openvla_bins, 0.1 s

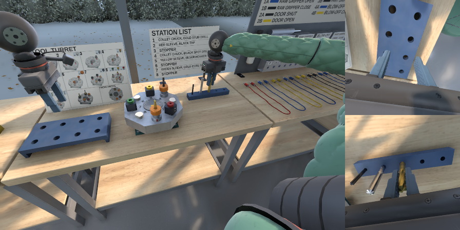R 208 -176 778, -1 76 65, 94 -21 25, 13. L -385 -40 479, 0 75 66, 26 64 -73, 51. Base. Camera 459, 0 -76 -66

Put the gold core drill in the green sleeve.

126 115 115 128 128 128 0 128 128 128 128 128 128 118 128 128 128
